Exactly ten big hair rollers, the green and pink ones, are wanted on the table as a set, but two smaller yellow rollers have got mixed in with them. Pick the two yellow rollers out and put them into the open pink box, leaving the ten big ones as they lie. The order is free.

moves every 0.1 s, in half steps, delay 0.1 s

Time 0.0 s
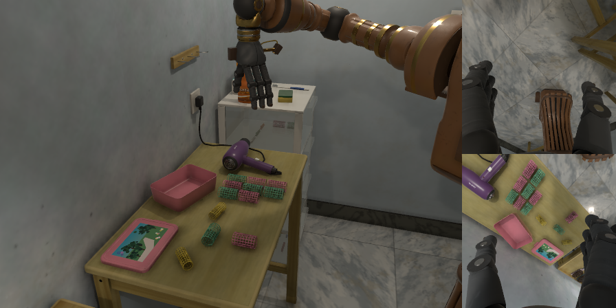C526 R511581506500600500543500410126t500425645i523574647m500574647r477574647e579543555 L532655302500600500457500590126t500576645i523426647m500426647r477426647e608607339

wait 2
R496504500
R490512499498498502500
R484520498494496505500e484566498 L500498500
R477528494493494507500e477588492
R473532491495494507500e481574492
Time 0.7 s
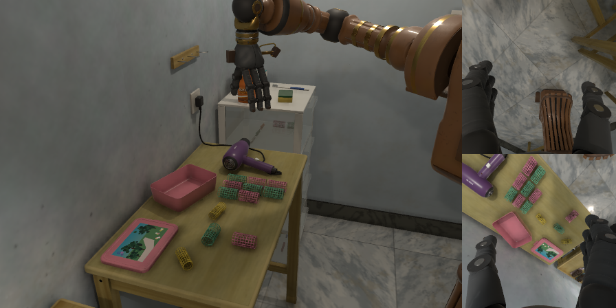C526 R508584506498600497545498411126t500425645i523574647m500574647r477574647e576552555 L532655302500600500457500590126t500576645i523426647m500426647r477426647e608608339

R474532487495494507500e480566482
R476530482495494507500e480564480
R478528482497496506500
R480524484496496504500
R487518487
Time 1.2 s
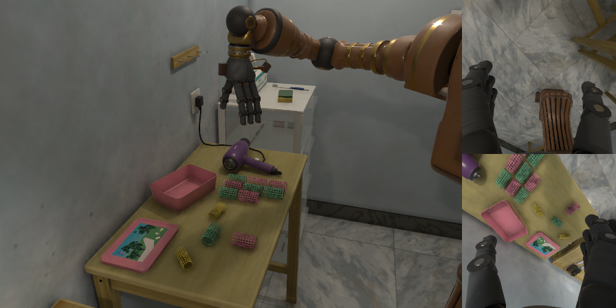C526 R501593502493599492550497413126t500425645i523574647m500574647r477574647e571569550 L532655302500600500457500590126t500576645i523426647m500426647r477426647e608607339

R493508493498498502500
hold
hold
hold
hold
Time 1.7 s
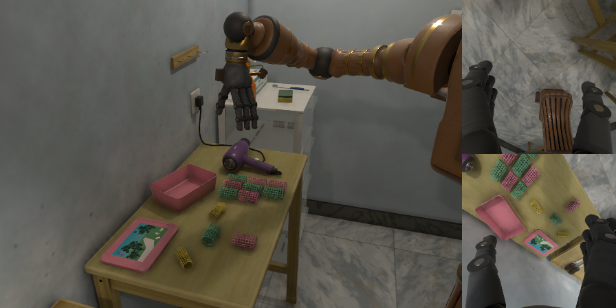C526 R500594500492599491551496414126t500425645i523574647m500574647r477574647e571571549 L532655302500600500457500590126t500576645i523426647m500426647r477426647e608607339

R494522497500498500500t500506500i500494500m500494500r500494500
R487548491502494500500t500512500i500488500m500488500r500488500
R480576486504484500500i500489500m500489500r500489500
R474598483504472500500t500509499i500490499m500490499r500490499
R472612481506464499500t500507499i500489499m500489499r500489499
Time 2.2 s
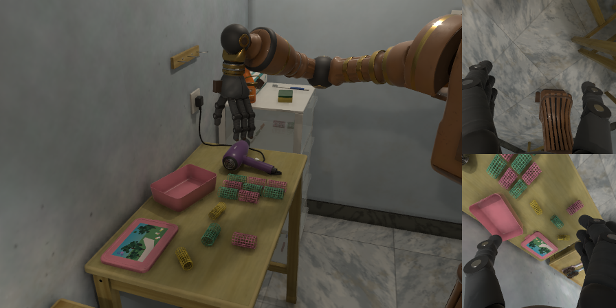C526 R496607498493599492559498419109t500435645i523562647m500562647r477562647e568585542 L532655302500600500457500590126t500576645i523426647m500426647r477426647e608607339

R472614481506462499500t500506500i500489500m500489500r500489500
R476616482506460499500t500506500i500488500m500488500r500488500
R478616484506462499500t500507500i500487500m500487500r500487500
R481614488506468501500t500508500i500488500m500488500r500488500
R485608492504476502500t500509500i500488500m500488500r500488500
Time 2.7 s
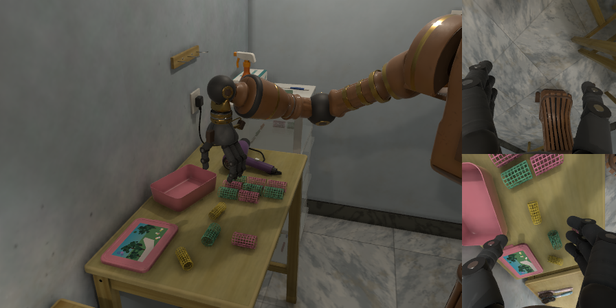C526 R489639494497600495583499444082t500444645i523544646m500544646r477544646e568607525 L532655302500600500457500590126t500576645i523426647m500426647r477426647e608607339

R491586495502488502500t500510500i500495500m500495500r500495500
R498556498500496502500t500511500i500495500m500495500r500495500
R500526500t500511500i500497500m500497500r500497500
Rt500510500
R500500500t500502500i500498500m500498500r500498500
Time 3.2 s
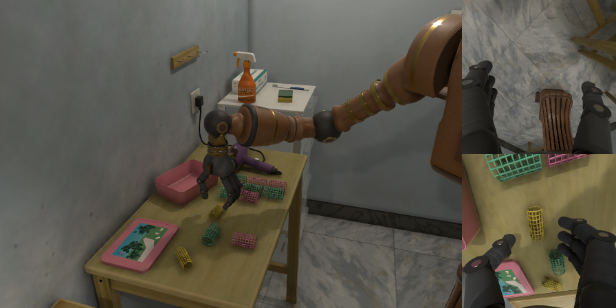C526 R488656493497600495588500452060t500458645i523535647m500535647r477535647e570612521 L532655302500600500457500590126t500576645i523426647m500426647r477426647e608607339

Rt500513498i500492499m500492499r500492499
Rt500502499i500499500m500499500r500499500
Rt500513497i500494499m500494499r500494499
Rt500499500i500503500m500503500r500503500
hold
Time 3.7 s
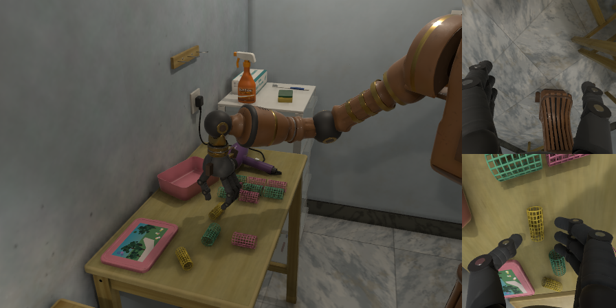C526 R488656493497600495587501452044t500468644i523530646m500530646r477530646e570612521 L532655302500600500457500590126t500576645i523426647m500426647r477426647e608607339

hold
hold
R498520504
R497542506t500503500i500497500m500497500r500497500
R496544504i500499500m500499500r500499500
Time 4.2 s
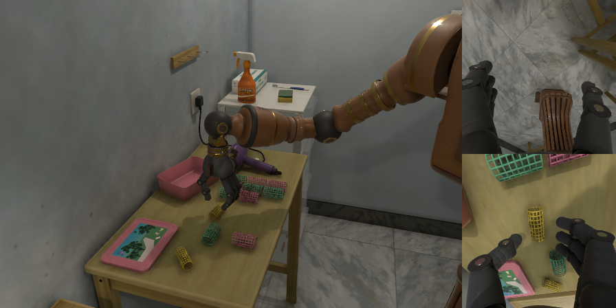C526 R487659493497600496587501452051t500465645i523533646m500533646r477533646e571614520 L532655302500600500457500590126t500576645i523426647m500426647r477426647e608607339

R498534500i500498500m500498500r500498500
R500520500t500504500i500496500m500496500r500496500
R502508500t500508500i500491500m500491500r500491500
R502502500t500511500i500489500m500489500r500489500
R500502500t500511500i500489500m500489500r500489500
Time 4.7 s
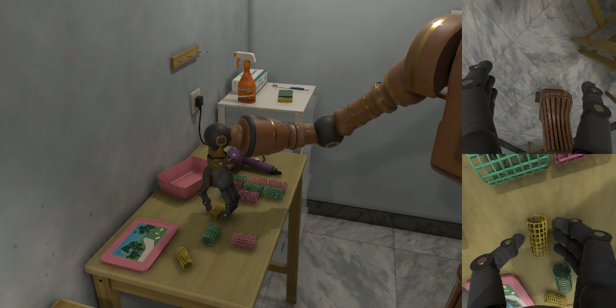C526 R487666494497600495587501452038t500471645i523527646m500527646r477527646e572615519 L532655302500600500457500590126t500576645i523426647m500426647r477426647e608607339

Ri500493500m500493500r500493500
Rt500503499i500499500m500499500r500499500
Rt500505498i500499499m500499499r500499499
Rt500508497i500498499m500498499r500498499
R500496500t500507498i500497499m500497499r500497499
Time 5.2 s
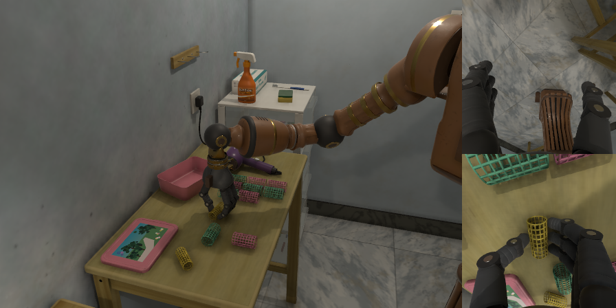C526 R487666494497600495587501452025t500478644i523520646m500521646r477521646e572615518 L532655302500600500457500590126t500576645i523426647m500426647r477426647e608607339

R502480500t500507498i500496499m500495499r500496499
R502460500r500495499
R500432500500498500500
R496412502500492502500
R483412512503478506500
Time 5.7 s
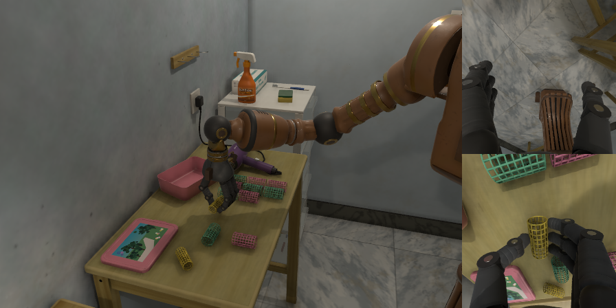C526 R487655494496600495588501453024t500479644i523520646m500520646r477520646e569611522 L532655302500600500457500590126t500576645i523426647m500426647r477426647e608607339

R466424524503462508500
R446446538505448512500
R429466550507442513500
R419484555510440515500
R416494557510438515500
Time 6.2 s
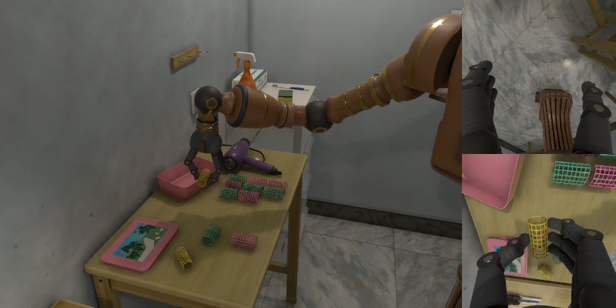C526 R473639503488599497599511494024t500479644i523520646m500520646r477520646e560602520 L532655302500600500457500590126t500576645i523426647m500426647r477426647e608607339

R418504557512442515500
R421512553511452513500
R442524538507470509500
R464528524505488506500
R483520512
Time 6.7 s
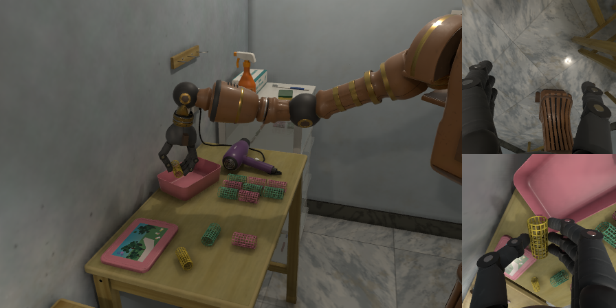C526 R454643516480598497591519536024t500479644i523520646m500520646r477520646e550595512 L531655302500600500457500590126t500576645i523426647m500426647r477426647e608607339

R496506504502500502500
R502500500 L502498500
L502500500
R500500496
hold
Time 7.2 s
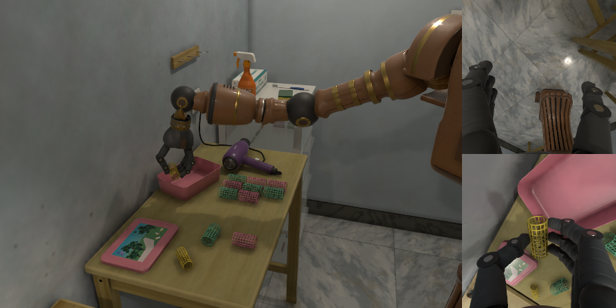C526 R453644517479598498591520536024t500479644i523520646m500520646r477520646e550595511 L532655303500600500457500590126t500576645i523426647m500426647r477426647e608607339

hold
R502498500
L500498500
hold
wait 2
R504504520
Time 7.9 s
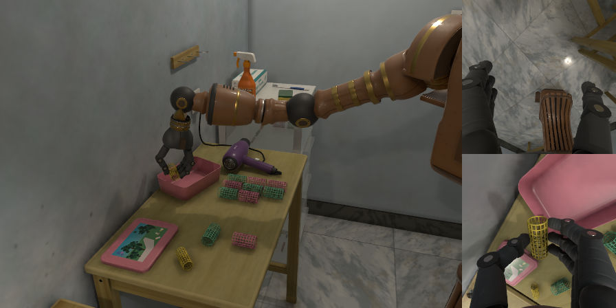C526 R453644517479598498591520536024t500479644i523520646m500520646r477520646e550595511 L532655302500600500457500590126t500576645i523426647m500426647r477426647e608607339

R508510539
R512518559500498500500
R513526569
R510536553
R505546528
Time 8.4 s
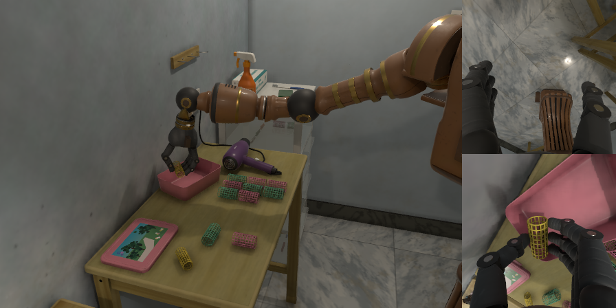C526 R455651531480598498591520537024t500479644i523520646m500520646r477520646e551593516 L531655303500600500457500590126t500576645i523426647m500426647r477426647e608607339

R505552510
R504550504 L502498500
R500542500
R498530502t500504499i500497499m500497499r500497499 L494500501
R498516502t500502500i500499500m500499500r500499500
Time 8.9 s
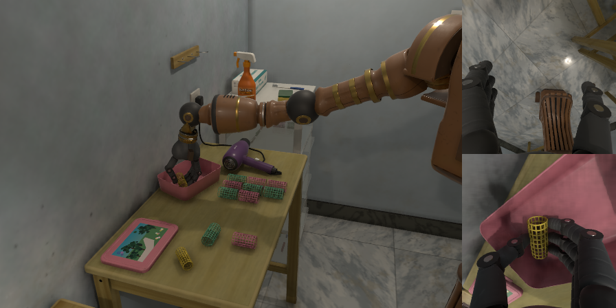C526 R456663532480598498591520537024t500478644i523520646m500520646r477520646e550594513 L532655302500600500457500590126t500576645i523426647m500426647r477426647e609607339

Rt500499500i500501500m500501500r500501500
R502498500t500498500i500502500m500502500r500502500
R504498504t500497500i500504500m500504500r500504500
R504498504t500496500i500505500m500505500r500505500 L504496504
R500498496t500495500i500505500m500505500r500506500 L500498498
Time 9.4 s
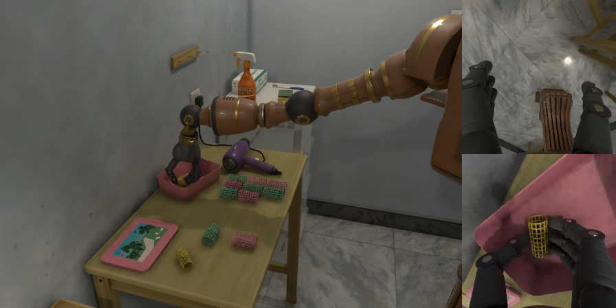C526 R456664533479598498591520537031t500475645i523524646m500524647r477524646e551594513 L532655303500600500457500590126t500576645i523426647m500426647r477426647e608607340

R495500490i500504500m500504500 L499500494
Rt500497500 L501502494
hold
hold
R502498502t500499500 L502496502
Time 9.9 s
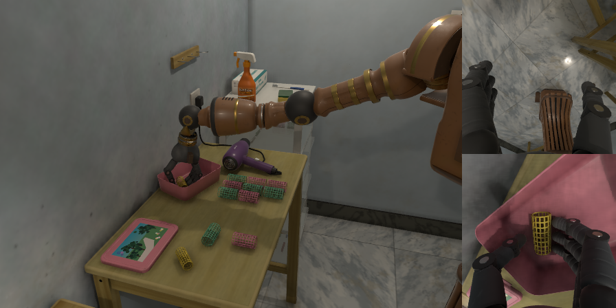C526 R455664531480598498591520537039t500471645i523528646m500528647r477528647e550594512 L532655302500600500456500590126t500576645i523426647m500426647r477426647e609607339

R502498502
R502498504
L498500502
R500498504 L500500502
R502482502
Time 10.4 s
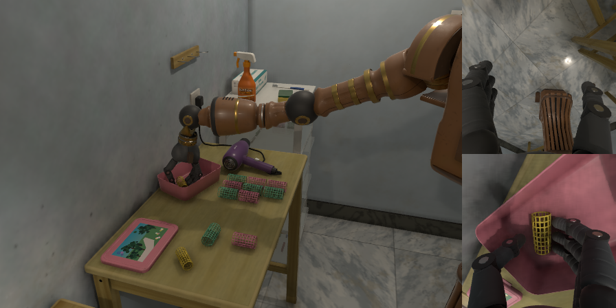C526 R455664532480598498591520537039t500471645i523528646m500528647r477528647e550594513 L532655303500600500457500590126t500576645i523426647m500426647r477426647e608607339

R502460500t500495500i500505500m500505500r500504500
R502434498t500494500i500506500m500506500r500506500
R499412494
R504412477498498498500i500503500m500503500
R507424455498498496500
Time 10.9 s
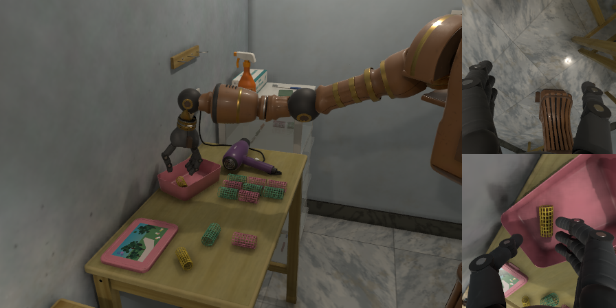C526 R456646530480598498591520537050t500466645i523533646m500533647r477533646e552593518 L532655303500600500457500590126t500576645i523426647m500426647r477426647e608607339

R510448425495498494500
R511470398493498491500
R514488386493498489500
R515496380493498489500
R517500377491498489500
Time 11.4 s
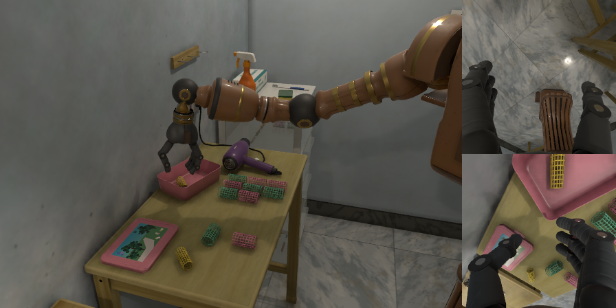C526 R459638503487599493591515538051t500465645i523534646m500534647r477534646e551598510 L532655302500600500457500590126t500576645i523426647m500426647r477426647e608607339

R515498378491498487500
R515498378493498487500
R515500376493498489500
R517502375491498489500
R517504379491498489500
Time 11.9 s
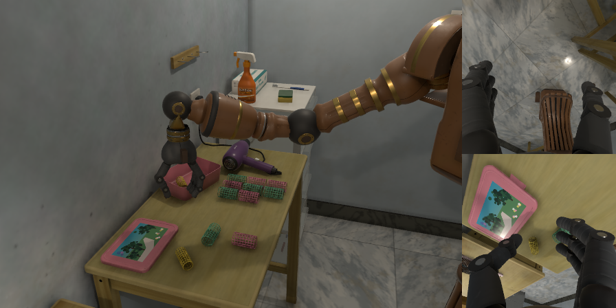C526 R464638469498599485592507539051t500465645i523534646m500534647r477534646e547601490 L532655302500600500457500590126t500576645i523426647m500426647r477426647e608607339

R516514388493496491500
R513528398495498490500
R509546419495500494500
R508560441
R507560467498500498500
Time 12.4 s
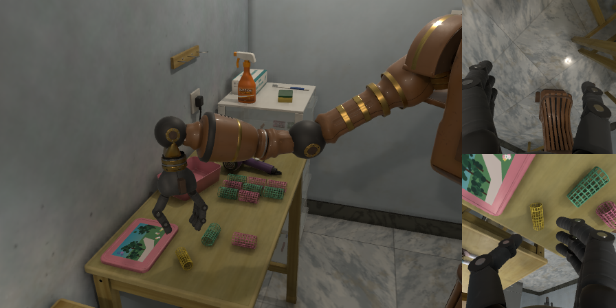C526 R467648444505598480592503540051t500465645i523534646m500534647r477534646e547603474 L532655302500600500457500590126t500576645i523426647m500426647r477426647e608607339

R502550486
R500528498
R500508500500500502500
hold
hold
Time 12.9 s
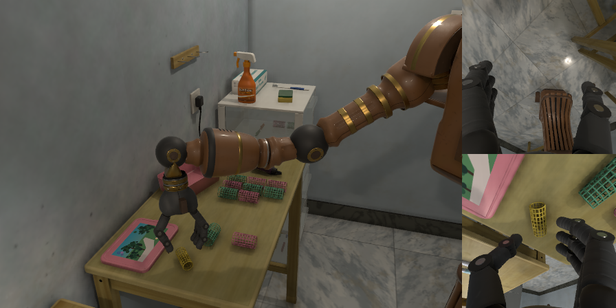C526 R467655442506598480592503540051t500465645i523534646m500534647r477534646e547603472 L532655302500600500457500590126t500576645i523426647m500426647r477426647e608607339

R502500500
hold
R500512500
R500532502
R500542502t500501500i500499500m500499500r500499500
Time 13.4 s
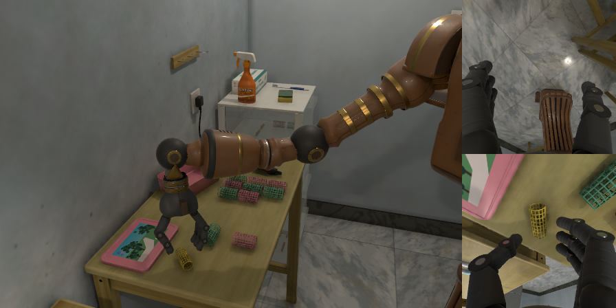C526 R467659442506598480592503540051t500465645i523534646m500534647r477534646e548604472 L532655302500600500457500590126t500576645i523426647m500426647r477426647e608607339

R500540500t500505500i500498500m500497500r500498500
R500528498i500495500m500495500r500495500
R500514500m500495500
R500504502t500511500i500488500m500488500r500488500
Rt500512500i500488500m500488500r500488500
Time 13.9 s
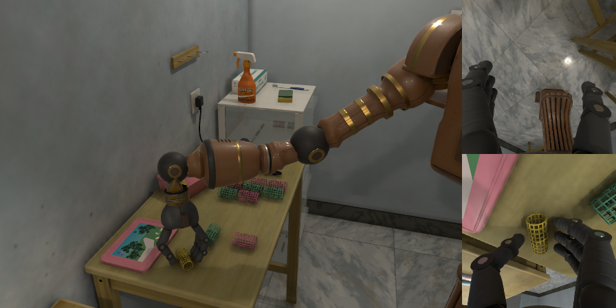C526 R467665442506598480592503540039t500471645i523528646m500527647r477528647e548604471 L532655302500600500457500590126t500576645i523426647m500426647r477426647e608607339

R500502500t500512500i500488500m500488500r500488500
Rt500502500i500499500m500499500r500499500
Rt500504498i500500499m500498499r500499499
Rt500507497i500498499m500496498r500498499
hold
